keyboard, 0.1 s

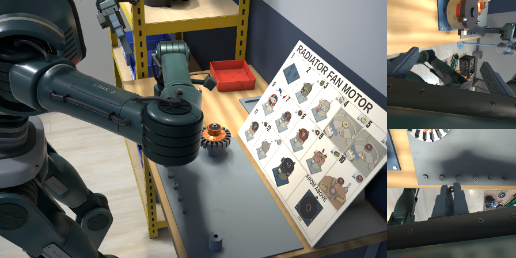R -40 600 822, 0 100 1, 50 0 -87, 9. L -202 532 1204, 41 59 -70, -5 -75 -66, 110. Base. Camera 711, 0 57 82, 100 -1 0

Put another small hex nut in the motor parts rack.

R> d3 f9 s18 e3 x3
